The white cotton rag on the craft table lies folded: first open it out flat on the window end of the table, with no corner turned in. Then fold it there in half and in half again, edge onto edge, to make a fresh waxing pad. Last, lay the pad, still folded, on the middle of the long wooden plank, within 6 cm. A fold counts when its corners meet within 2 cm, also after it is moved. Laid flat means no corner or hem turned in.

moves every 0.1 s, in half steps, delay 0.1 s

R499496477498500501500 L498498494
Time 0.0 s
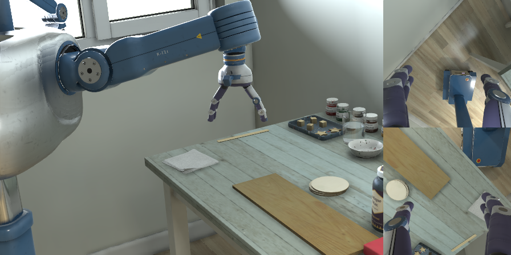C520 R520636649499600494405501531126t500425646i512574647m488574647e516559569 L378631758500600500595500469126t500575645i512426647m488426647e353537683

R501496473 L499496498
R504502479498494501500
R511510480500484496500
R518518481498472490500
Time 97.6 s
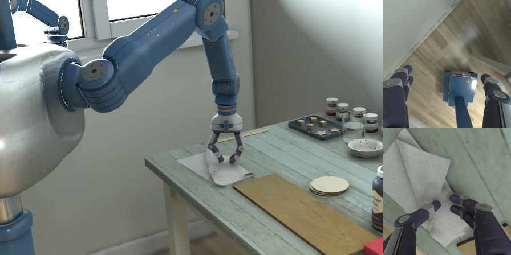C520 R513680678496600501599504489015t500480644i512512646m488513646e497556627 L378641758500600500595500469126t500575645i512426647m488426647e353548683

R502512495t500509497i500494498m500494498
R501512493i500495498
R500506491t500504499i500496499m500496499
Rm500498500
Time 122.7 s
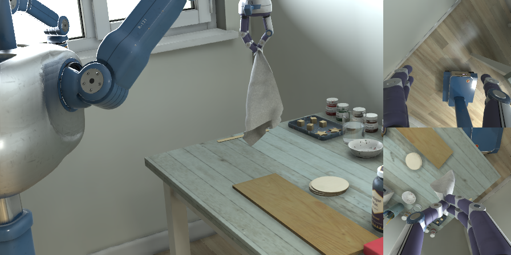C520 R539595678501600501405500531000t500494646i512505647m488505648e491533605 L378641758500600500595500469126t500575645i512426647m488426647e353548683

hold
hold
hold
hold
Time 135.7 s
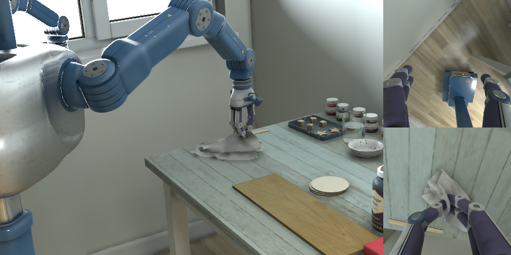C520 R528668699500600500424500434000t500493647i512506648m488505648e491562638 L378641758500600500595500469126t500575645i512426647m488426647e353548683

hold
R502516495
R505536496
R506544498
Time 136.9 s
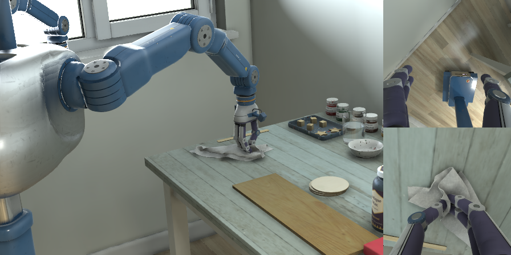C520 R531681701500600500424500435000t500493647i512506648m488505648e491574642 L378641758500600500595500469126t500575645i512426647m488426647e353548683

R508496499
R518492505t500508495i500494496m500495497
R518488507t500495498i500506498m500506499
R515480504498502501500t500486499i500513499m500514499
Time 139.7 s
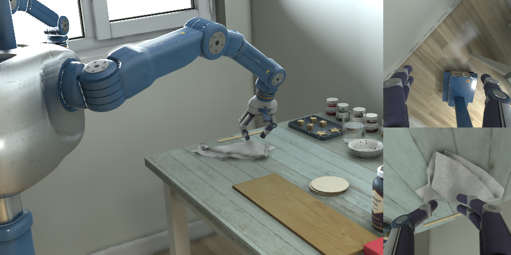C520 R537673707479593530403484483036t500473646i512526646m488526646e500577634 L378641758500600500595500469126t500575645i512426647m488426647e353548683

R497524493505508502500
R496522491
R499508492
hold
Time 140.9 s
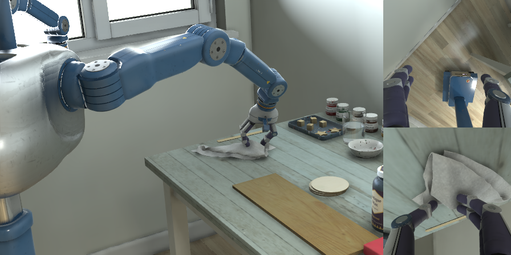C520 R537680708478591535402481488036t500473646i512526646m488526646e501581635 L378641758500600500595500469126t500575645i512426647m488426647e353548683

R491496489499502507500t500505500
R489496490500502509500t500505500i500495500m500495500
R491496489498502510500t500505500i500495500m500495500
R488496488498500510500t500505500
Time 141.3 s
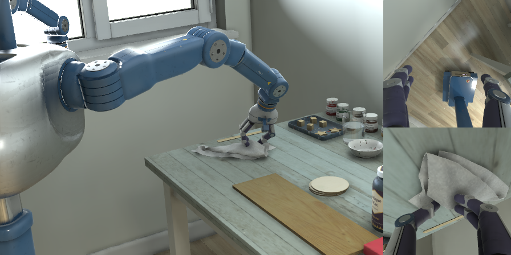C520 R536679708473590535404476488025t500479646i512521646m488521646e501583635 L378641758500600500595500469126t500575645i512426647m488426647e353548683

R488494488501500506500t500505500i500495500m500495500
R488492488t500505500i500495500m500495500
R488490488t500505500i500495500
R488490488t500505500i500495500m500495500
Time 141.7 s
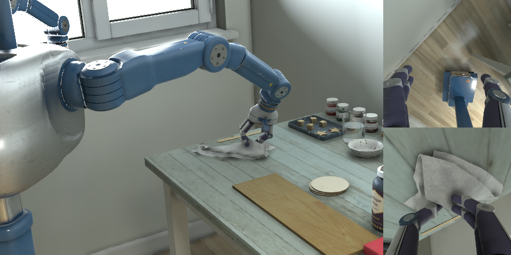C520 R534679708469589534405471488013t500485646i512515647m488515646e501585635 L378641758500600500595500469126t500575645i512426647m488426647e353548683

R491492489t500505500i500495500m500495500
R493492490t500505500i500495500m500495500
Rt500505500i500495500m500495500
Rt500505500i500495500m500495500
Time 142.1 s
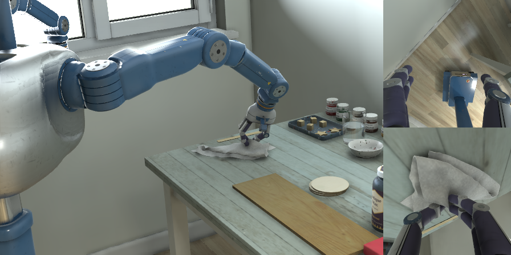C520 R533678708469588535405471488001t500491646i512509647m488510647e501583635 L378641758500600500595500469126t500575645i512426647m488426647e353548683

Rt500505500i500495500m500495500
Rt500505500i500494500m500495500
Rt500505499i500493499m500494499
R498494490499502498500t500506497i500495497m500496498
R496490491495502493500t500511495i500491496m500492497
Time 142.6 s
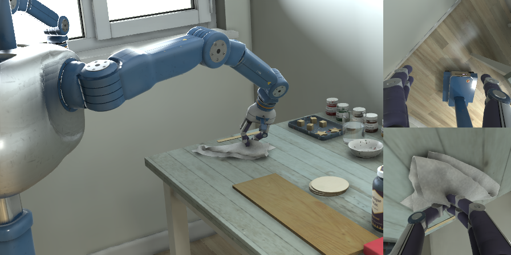C520 R533678708469589534405471488000t500494647i512507648m488506648e501583635 L378641758500600500595500469126t500575645i512426647m488426647e353548683

R495482493489500490500t500515492i500488494m500490495
R496472495482502484500t500515493
R496468495479502481500
R496466495477502477500i500487495m500490496
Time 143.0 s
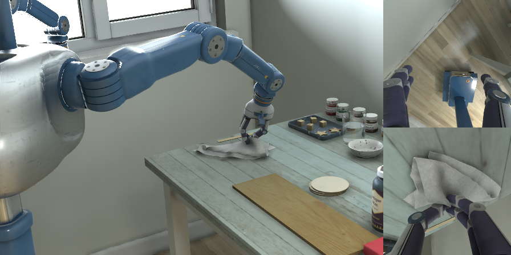C520 R533676708475593528403477490000t500495647i512507648m488504647e499579636 L378641758500600500595500469126t500575645i512426647m488426647e353548683

R495468493475502478500
R492470492473500479500
R489474490476500480500
R487482486479500483500
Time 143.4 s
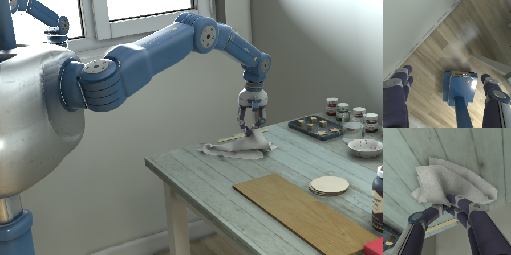C520 R533669709491599511401491493000t500495647i512506648m488504647e493574641 L378641758500600500595500469126t500575645i512426647m488426647e353548683

R488490483482502488500
R489496481
R489502481
hold
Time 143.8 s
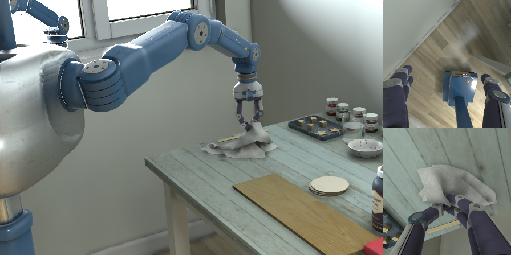C520 R533666709501600500400501495000t500495647i512506648m488504647e489572644 L378641758500600500595500469126t500575645i512426647m488426647e353548683

hold
hold
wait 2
R489506481
hold
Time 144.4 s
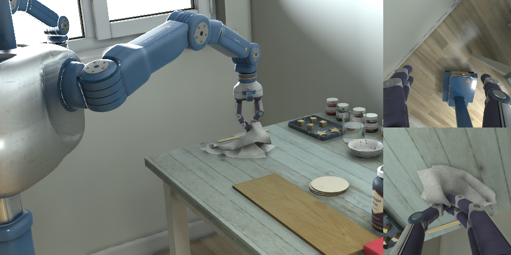C520 R533666709500600500400500494000t500495647i512506648m488504647e489573644 L378641758500600500595500469126t500575645i512426647m488426647e353548683

hold
hold
R496518482499500498500
R504534483
R509544485503500497500
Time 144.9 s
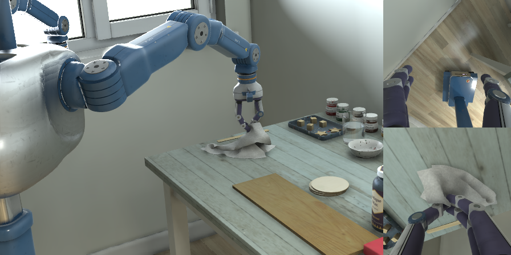C520 R533667709501600501400501494000t500495647i512506648m488504647e489573644 L378641758500600500595500469126t500575645i512426647m488426647e353548683

R508544488507500495500
R505540487507500495500
R503536486505500496500
R499534483505502496500
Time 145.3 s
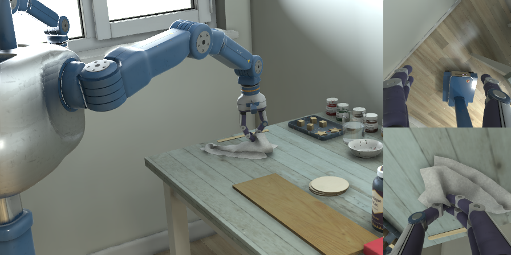C520 R536675710504600504400504494000t500495647i512506648m488504647e490580645 L378641758500600500595500469126t500575645i512426647m488426647e353548683

R497530484503502497500
R495518485
R491506484
hold
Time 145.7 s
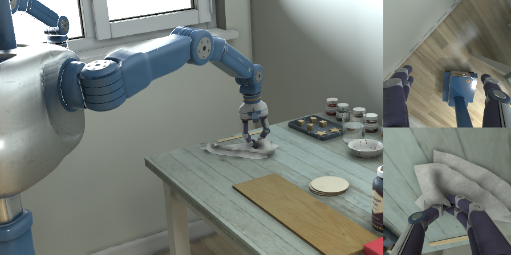C520 R538682710506600507400507494000t500495647i512506648m488504647e490583645 L378641758500600500595500469126t500575645i512426647m488426647e353548683

hold
R489504479498500501500
Rt500509495i500493496m500496497
Rt500490499i500510499m500513500
Rt500472499i500522499m500530500
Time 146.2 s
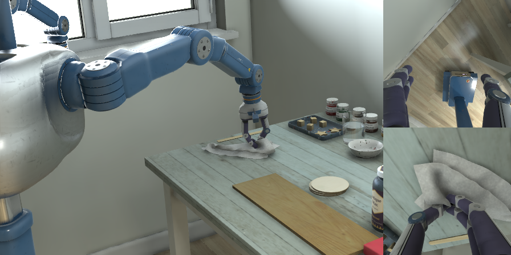C520 R538682711507599508400507494000t500495647i512506648m488504647e490583645 L378641758500600500595500469126t500575645i512426647m488426647e353548683

Rt500467500i500527500m500527501
Rt500474500i500526500m500525500
Rt500487499i500519499m500514499
Ri500514498
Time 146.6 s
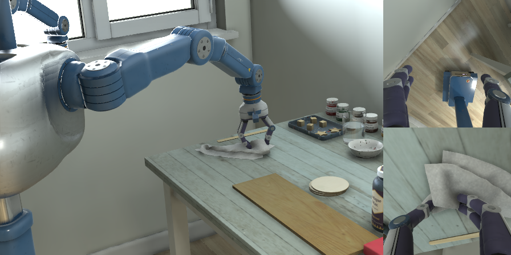C520 R538682711507599508400507494043t500468646i512527647m488528648e490583645 L378641758500600500595500469126t500575645i512426647m488426647e353548683

Ri500510498
Ri500506499
Ri500499501
Ri500496501
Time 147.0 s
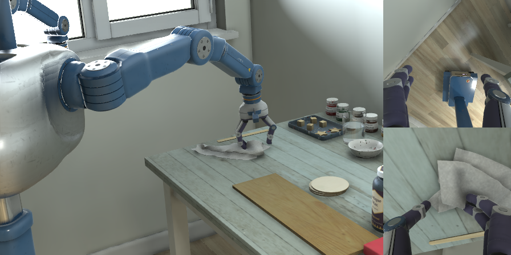C520 R538682711507599508400507494065t500460645i512544645m488539647e490583645 L378641758500600500595500469126t500575645i512426647m488426647e353548683

R489504479i500495501
R489506479i500496501
Ri500497500
R489506479i500497500
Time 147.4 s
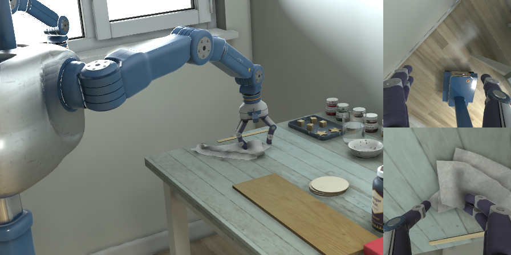C520 R538682711507599508400507494063t500460645i512540646m488539647e490583645 L378641758500600500595500469126t500575645i512426647m488426647e353548683

hold
hold
R489504481499500498500t500501500i500497500m500499500
R492496486502498484500t500507500i500493500m500493500
R489492490504496474500t500504500i500497500m500497500
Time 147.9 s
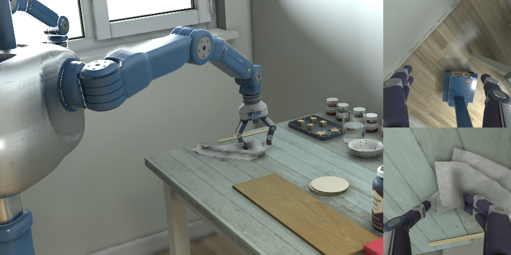C520 R538682710507599508400508494062t500460645i512538646m488539647e490583645 L378641758500600500595500469126t500575645i512426647m488426647e353548683

R486494489511492480500t500504500i500496500m500496500
R492494491517488488500t500505500i500496500m500495500
R496496491517488495500i500496501
R496498491517488499500t500505500i500496501m500495500
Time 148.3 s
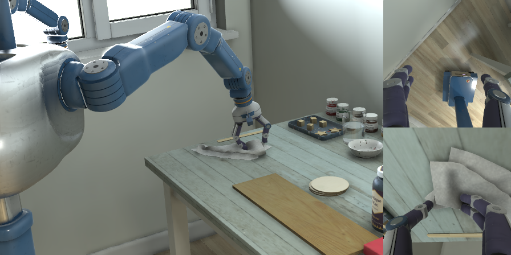C520 R536681710519597517403521489050t500465645i512532646m488533647e490572643 L378641758500600500595500469126t500575645i512426647m488426647e353548683

R496500491514490507500t500504499i500498500
R500502491511492515500t500501500m500499500
R503506492510496528500t500501500m500499500
R506508493510498537500i500501501
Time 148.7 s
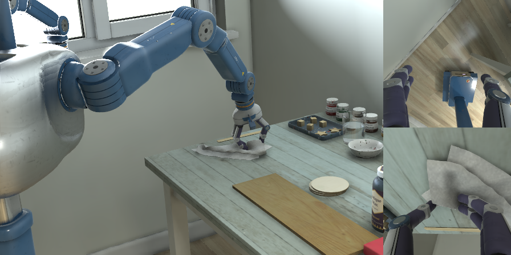C520 R535681710512595528403517484041t500470645i512528646m488529647e493570639 L378641758500600500595500469126t500575645i512426647m488426647e353548683

R506506493510500539500
R503506492509500535500i500502502
R499504492507500521500
R495500493503500507500i500503502
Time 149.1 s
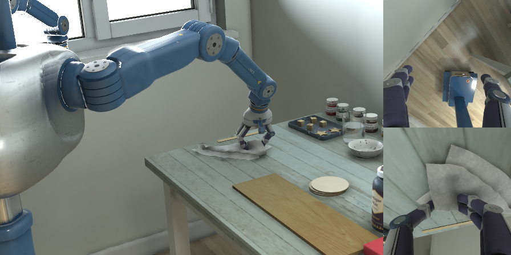C520 R536683710486593534402492484040t500471645i512527646m488529647e498580637 L378641758500600500595500469126t500575645i512426647m488426647e353548683

hold
Rt500499501
hold
R506500493501500497500t500486500i500515500m500512500
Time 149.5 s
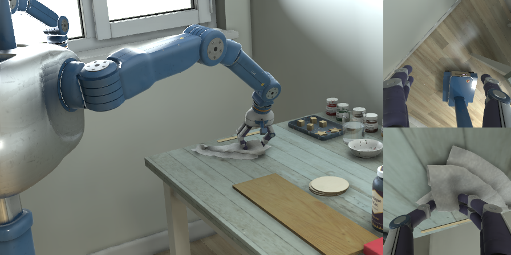C520 R536683710483592535402489483041t500471645i512528647m488529647e499582637 L378641758500600500595500469126t500575645i512426647m488426647e353548683

R519500494501500493500t500470499i500530498m500524500
R526500495500502491500t500465498i500534497m500523500
R524500494501502493500t500470497i500529496
R514500492t500480496i500519496
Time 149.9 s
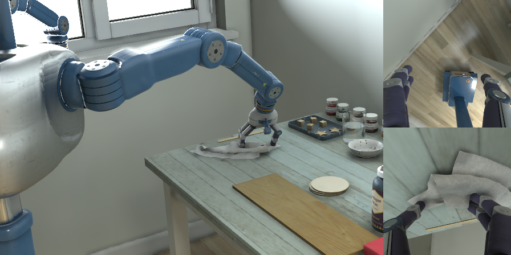C520 R540683711487592536402493483093t500443645i512557646m488550647e499584637 L378641758500600500595500469126t500575645i512426647m488426647e353548683

Rt500490497
Rt500501500i500502499
Rt500506502i500497501m500501500
Rt500514503i500492503m500498500
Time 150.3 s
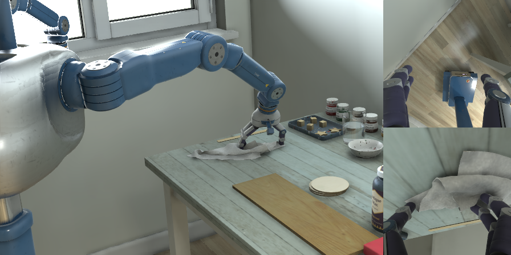C520 R542683711488592536402494483113t500431642i512569643m488553647e499586637 L378641758500600500595500469126t500575645i512426647m488426647e353548683

Rt500518503i500487504m500494500
Rt500520502i500485503m500491500
Rt500515501i500488502
hold
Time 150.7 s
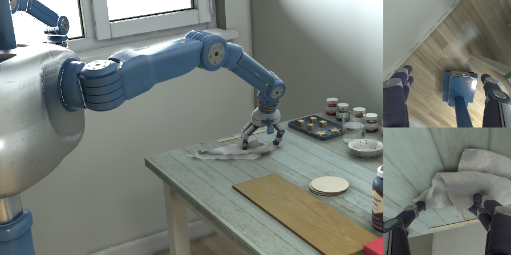C520 R542683712488592537402494483083t500451646i512555647m488547647e499585637 L378641758500600500595500469126t500575645i512426647m488426647e353548683

Rt500505500i500496501m500497500
Rt500502500i500497500
Rt500500499m500499500
hold
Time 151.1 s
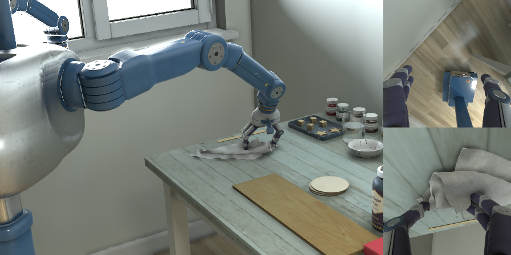C520 R542683711488592537402494483074t500457646i512552647m488544647e499585637 L378641758500600500595500469126t500575645i512426647m488426647e353548683

Rt500501500i500496500m500498500
hold
R497492488t500505500i500494500m500495500
R498486490t500509499i500491500m500492499
R498474490t500511499i500489500m500491499
R498460490t500511499i500489499m500490499
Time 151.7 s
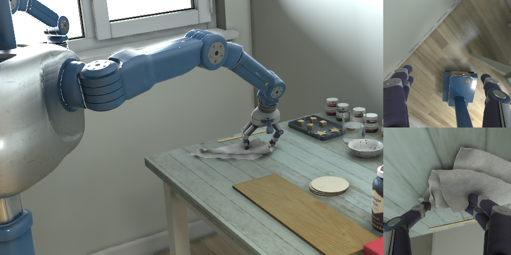C520 R542682711488592536402494483065t500461645i512546647m488539647e499585637 L378641758500600500595500469126t500575645i512426647m488426647e353548683

R493460490494502496500t500510499i500490499m500491499
R489468485484502494500i500493499
R483474486476500491500t500490501i500501500m500508501
R480476485474500490500
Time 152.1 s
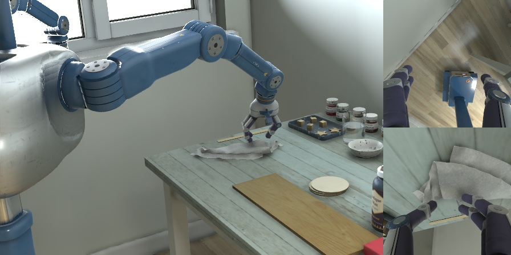C520 R541675711490594532401495484041t500473644i512535646m488528645e498578636 L378641758500600500595500469126t500575645i512426647m488426647e353548683

R485486485482502493500
hold
R493500483m500501500
hold
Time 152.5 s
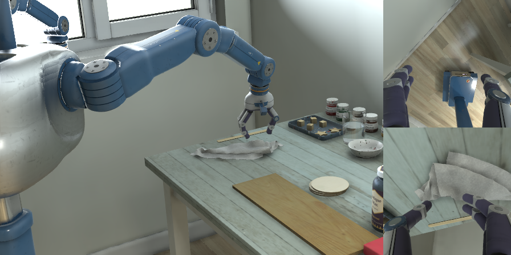C520 R539672711495598521401498484059t500462645i512537646m488537647e495576639 L378641758500600500595500469126t500575645i512426647m488426647e353548683

hold
R481496486494504502500t500491500i500510500m500509500
R465496485486510504500t500486500i500515500m500514500
R444496481481518502500
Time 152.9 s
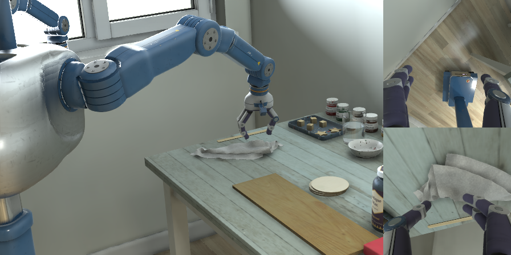C520 R538672710494598519401497485063t500459645i512539646m488539647e495575639 L378641758500600500595500469126t500575645i512426647m488426647e353548683

R424500476480524500500i500507500
R418508477481526497500
R423518479484526494500
R442534482489522494500
